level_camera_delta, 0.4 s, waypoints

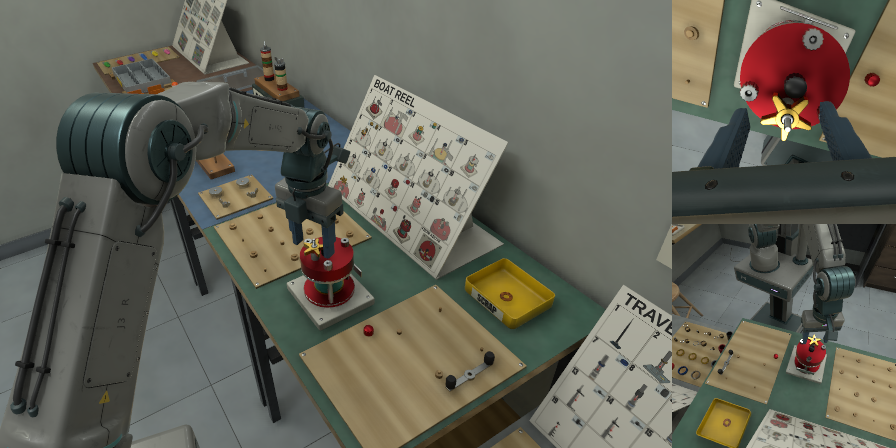R -73 591 717, 0 100 -1, 81 0 -59, 61. Camera 731, -3 61 79, 100 5 0

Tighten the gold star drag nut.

R500500497500402501500
